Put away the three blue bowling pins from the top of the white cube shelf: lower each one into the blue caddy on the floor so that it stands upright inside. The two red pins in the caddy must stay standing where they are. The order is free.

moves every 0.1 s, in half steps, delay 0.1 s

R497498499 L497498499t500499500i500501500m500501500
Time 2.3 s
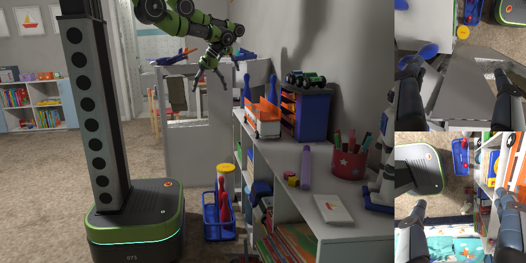C518 R511543548500600500600500502126t500425646i512574647m488574647e456460508 L541530651500600500400500498126t500575645i512426647m488426647e482444623

R501498491500502500500 L505496496501498496500t500491500i500509500m500509500
R504498482501506497500 L519494494502494487500t500488500i500512500m500512500
R510498467503510495500 L537490490504490475500t500489500i500511500m500511500
R514498455504514494500 L552488485505484466500t500489500i500511500m500511500
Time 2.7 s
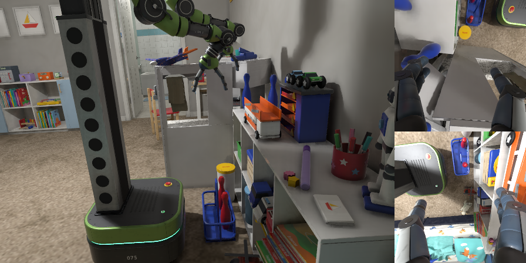C518 R511543546500600500600500500126t500425646i512574647m488574647e456460508 L543530651503600500400503497112t500565646i512436647m488436647e482445623

R517494444504518492500 L561480481505482458500t500489500i500511500m500511500
R517494433503520490500 L566476476502478455500t500489500i500511500m500511500
R517492427503522490500 L568470475501476453500t500489500i500511500m500511500
R518490422504524488500 L564466472499476454500t500489500i500511500m500511500
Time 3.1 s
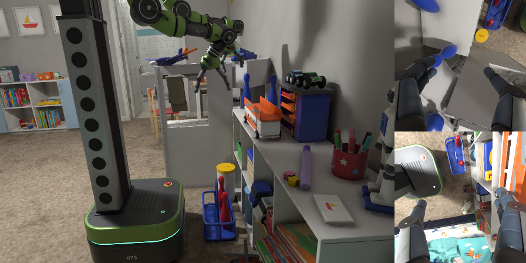C518 R514542538504600502599496490126t500425646i512574647m488574647e453462503 L553527648524597504404525487087t500553646i512449647m488449647e477449621

R515488419504524488500 L562460471495474455500t500500499i500500499m500500499
R510488418502526489500 L557456470493474456500t500493500i500505500m500505500
R508486417502526489500 L555452469492472456500t500496500i500504500m500504500
R504486418502526489500 L550450466488472458500
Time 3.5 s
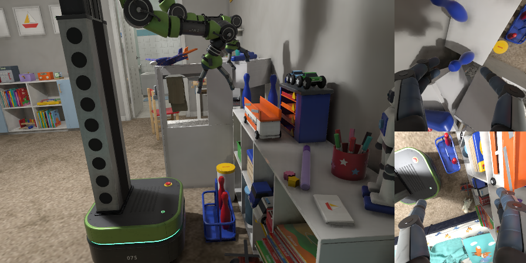C518 R516540525511599503597490477126t500425646i512574647m488574647e447464498 L564521644546589506415546473073t500545646i512455647m488455647e472453618

R500484418502526489500 L547448465486470460500t500497500
R498482418500526487500 L543448464483470462500t500488498i500509499m500509499
R494480420500526487500 L540448463479470463500t500499500i500501500m500501500
R492478420500526487500 L536448462478470465500
